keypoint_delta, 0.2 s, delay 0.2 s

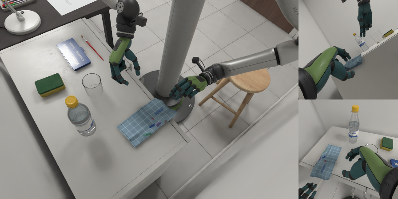R -28 578 411, 44 82 -37, -77 14 -62, 40, tips 15 19 124, 24 74 126, 6 75 126, -9 40 66, -21 39 60. L 151 677 394, -67 53 -51, 43 85 31, 44, tips 15 -18 124, 24 -76 126, 6 -76 125, -10 -40 66, -21 -39 59. Camera 684, 6 87 48, 100 -6 0

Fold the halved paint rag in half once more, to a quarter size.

R500500500503500503496501497t500500500i500499500m499500500r500500499l500500500 L486516488491489492495476496t500502500i500498500m500498500r500500499l499500500
